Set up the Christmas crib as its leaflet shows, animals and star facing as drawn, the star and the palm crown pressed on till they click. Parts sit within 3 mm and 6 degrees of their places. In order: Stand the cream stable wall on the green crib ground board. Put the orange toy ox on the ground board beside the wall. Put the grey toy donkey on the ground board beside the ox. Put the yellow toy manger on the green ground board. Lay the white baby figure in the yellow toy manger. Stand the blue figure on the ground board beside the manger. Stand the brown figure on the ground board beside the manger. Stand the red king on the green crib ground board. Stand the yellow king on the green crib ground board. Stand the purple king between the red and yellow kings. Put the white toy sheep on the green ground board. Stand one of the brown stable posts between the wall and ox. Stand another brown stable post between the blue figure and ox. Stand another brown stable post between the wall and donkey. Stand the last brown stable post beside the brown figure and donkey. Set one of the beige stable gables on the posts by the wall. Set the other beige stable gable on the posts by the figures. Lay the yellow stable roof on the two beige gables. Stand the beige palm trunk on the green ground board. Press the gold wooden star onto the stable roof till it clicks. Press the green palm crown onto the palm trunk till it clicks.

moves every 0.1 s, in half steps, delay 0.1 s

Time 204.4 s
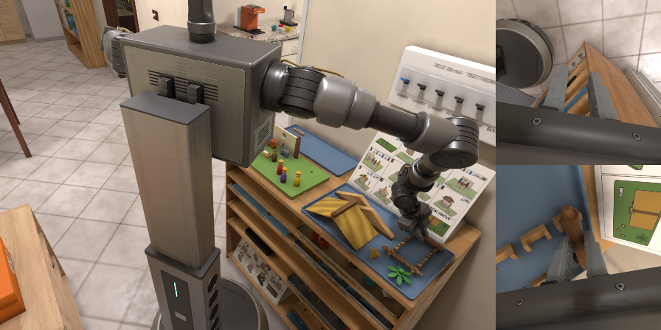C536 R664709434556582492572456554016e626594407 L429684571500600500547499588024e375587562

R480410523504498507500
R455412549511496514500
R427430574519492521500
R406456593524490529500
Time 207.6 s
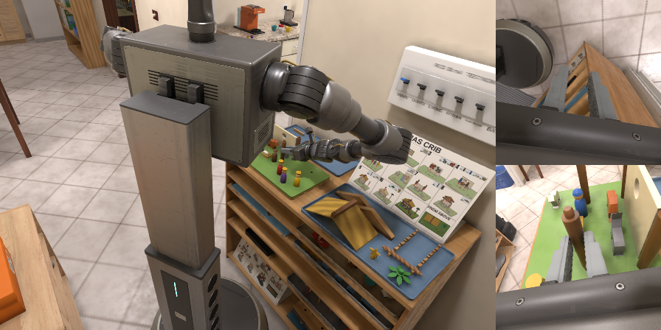C536 R547689538435541565571500571016e612622446 L429684571500600500547499588024e375587562

R500504500
R500508497
R500510497
R500514497
R500518497
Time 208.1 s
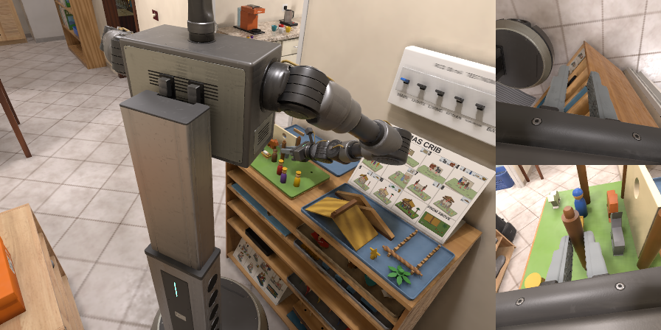C536 R547689538435540565571500571016e612622446 L429684570500600500547499588024e375587562

R501522499496500499500
R501526499
R500528497
hold
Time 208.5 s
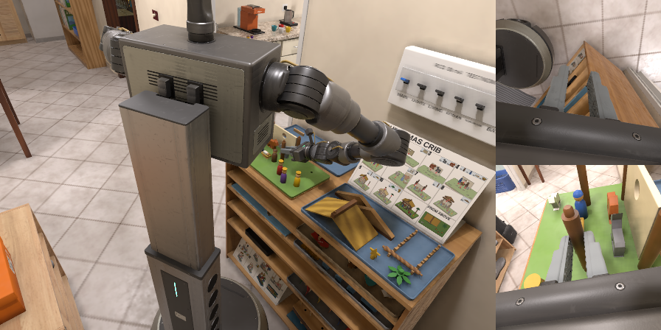C536 R547689538435538566571500571016e611623446 L429684570501600501547499588024e375587562

R501526496
hold
hold
hold
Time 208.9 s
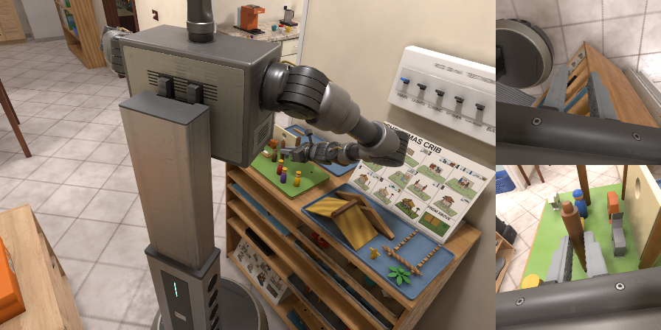C536 R546690538435538566571499571016e611624446 L429684570501600501547499588024e375587562

R503512494
R501502496
R501494496496500499500
R503488497499500501500
hold
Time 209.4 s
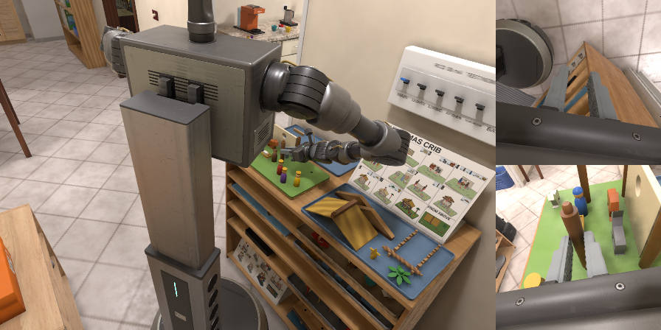C536 R547690538435540565571500571016e612623446 L429684571500600500547499588024e375587562

R500492500501500501500
R499498499
hold
hold
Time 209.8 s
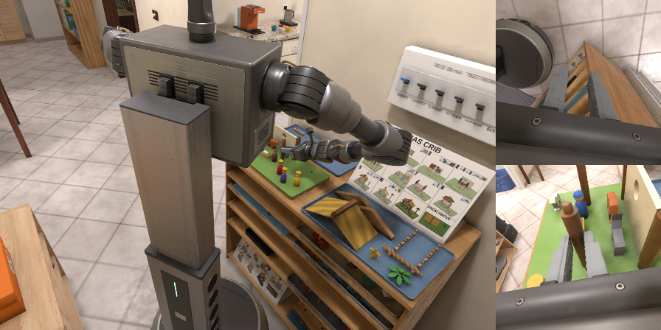C536 R547688538435539565571500570016e612622445 L429684570500600500547499588024e375587562

R501506499
R503512497
R503514497
R501512499
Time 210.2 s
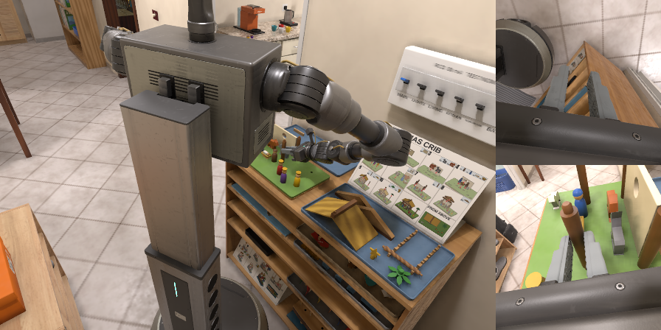C536 R547689537435539565571501570016e612623445 L429684571500600500547499588024e375587562

R500512500
R500512500
R500510500
R501508499
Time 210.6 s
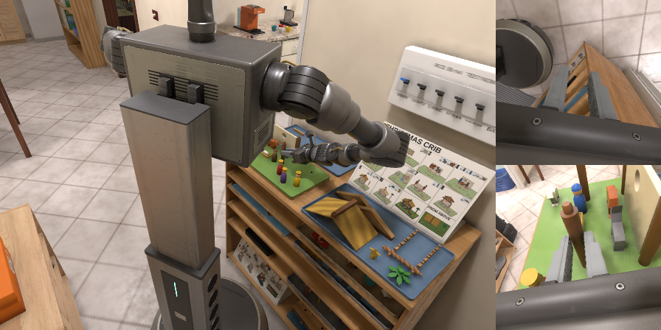C536 R547692537435539565571501570016e611624445 L429684571500600500547499588024e375587562

hold
R501504499497500500500
hold
hold
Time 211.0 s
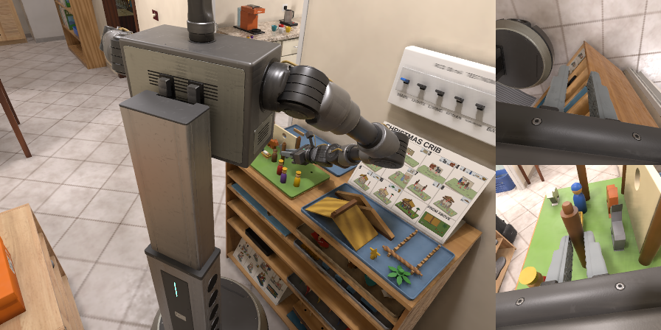C536 R547692537435538565571501570016e610625445 L429684570500600500547499588024e375587562

R499504499499500499500
hold
hold
R501504499499500499515
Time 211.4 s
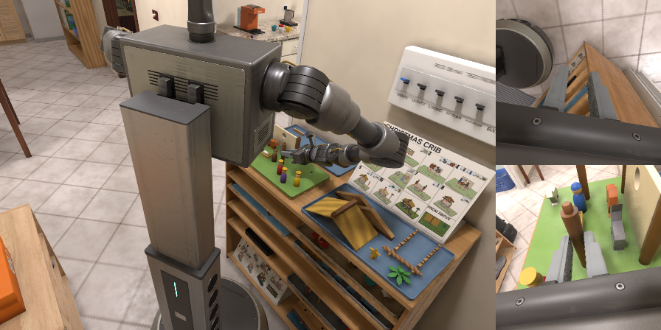C536 R547692537435539565571501570016e610625445 L429684570500600500547499588024e375587562

R501504499499500499509
hold
R500502500
hold
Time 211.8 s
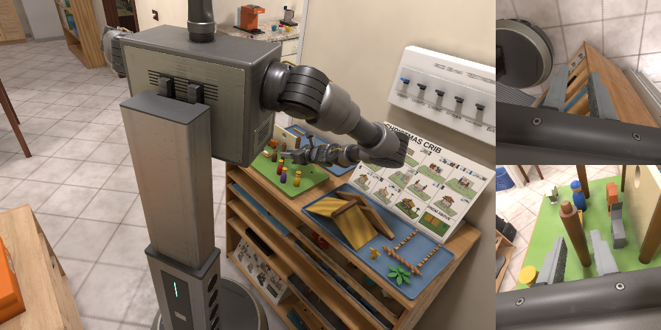C536 R547693537435539565571501570031e610625445 L429684571500600500547499588024e375587562

hold
hold
hold
hold
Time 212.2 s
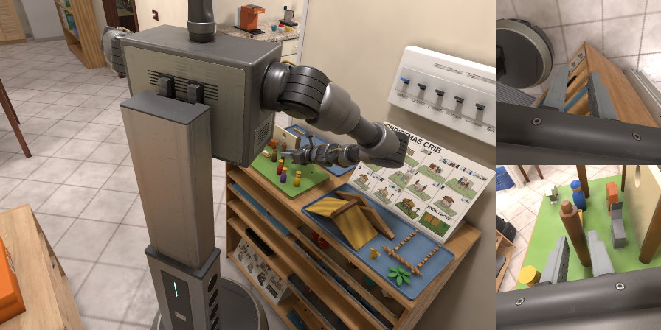C536 R547693537435540565571501570025e610625445 L429684571500600500547499588024e375587562

hold
hold
R499482499500500500511
R499462499e518476498
R501424499e531454491
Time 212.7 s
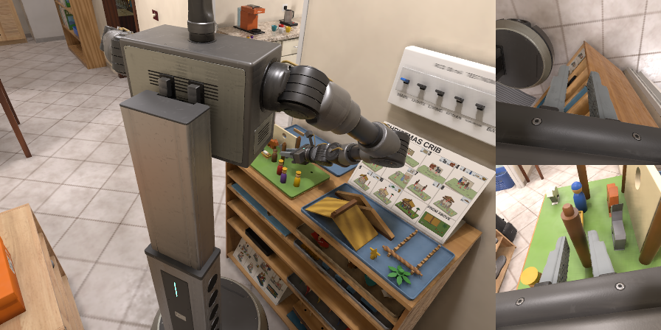C536 R547691537435540565571501570025e611624445 L429684571500600500547499588024e375587562

R504396496e539440483
R520378480496500499500e548422466
R535392459493500496500e549416447
R559434434487502490500
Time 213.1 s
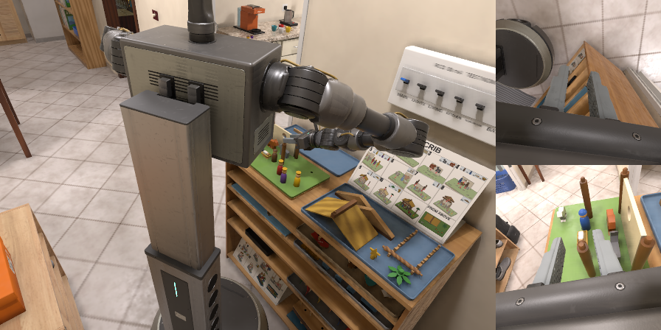C536 R550670535436542565572501570036e619612442 L429684571500600500547500588024e375587562

R576482414483502486500
R585520402481502485500
R587536397481502485500
R585542393480504486500
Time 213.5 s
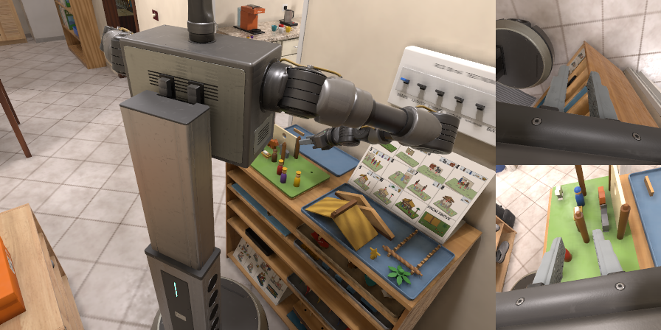C536 R563666521441552562573501568036e626599427 L429684570500600500547499588024e375587562

R584540392480504486500
R587536392480504483500
R592534392480504483500
R592534392480504483500
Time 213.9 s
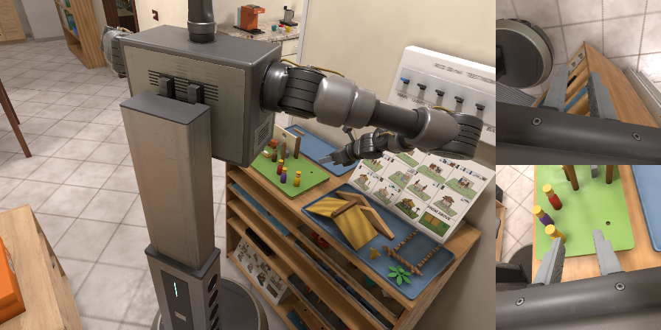C536 R583675497451568555575502566036e627592410 L429684571500600500547499588024e375587562

R592536392481504485500
R590536397481504485500
R588534396480504483500
R584534400480504483500
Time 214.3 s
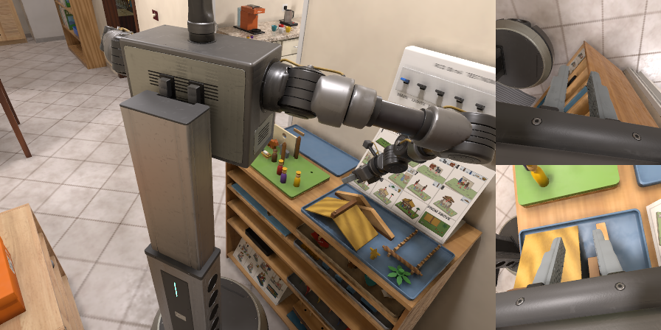C536 R603682476461579546577501563036e626585397 L429684570500600500547499588024e375587562

R580534402481504485500
R570530412484504487500
R556524432489502489500
R536524457491502492500
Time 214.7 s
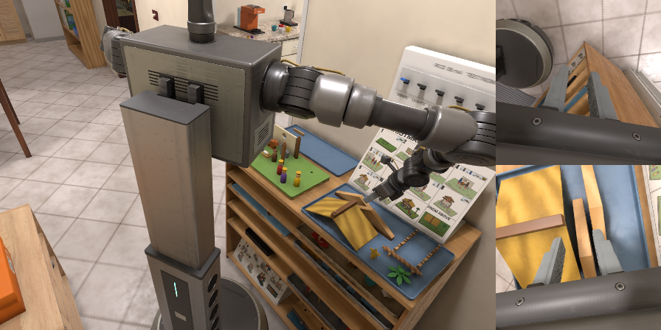C536 R619688458470588538579500561036e624581390 L429684570500600500547499588024e375587562

R517522480
R504514496
hold
hold
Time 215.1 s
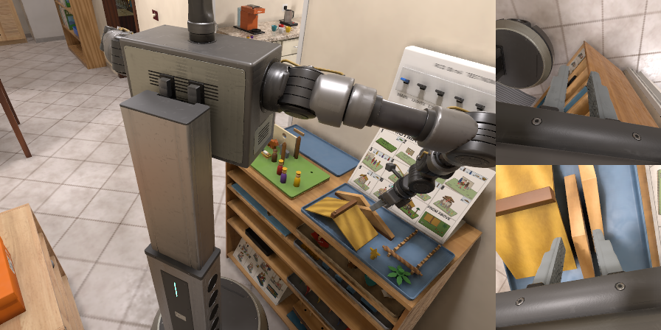C536 R622692454473589536580500561036e624582390 L429684571500600500547499588024e375587562

hold
hold
R499514501
R499532499
R499548499
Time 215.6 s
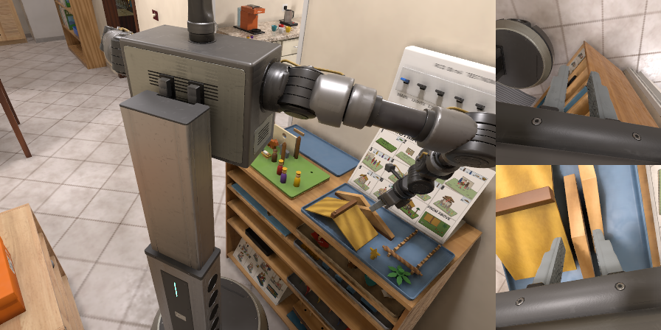C536 R622693454473589536580500561036e624582391 L429684570500600500547499588024e375587562

R500552497
R499544499
R500528497
R500514497
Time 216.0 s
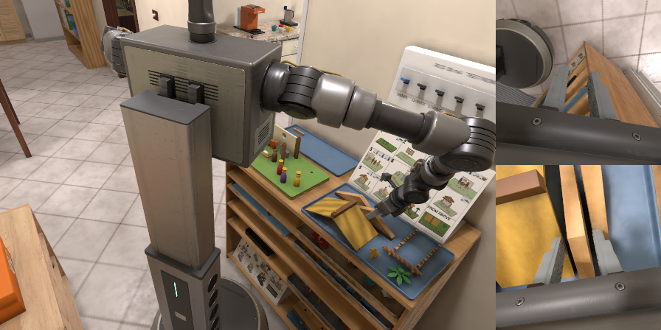C536 R622703453473589536580500561036e625588395 L429684571500600500547499588024e375587562

hold
hold
R500498500500500500464
hold
hold
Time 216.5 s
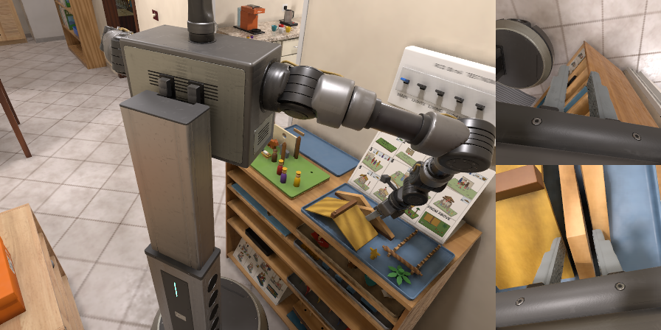C536 R622704453473589536580500561036e625589396 L429684571500600500547499588024e375587562

hold
hold
hold
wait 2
R500484500
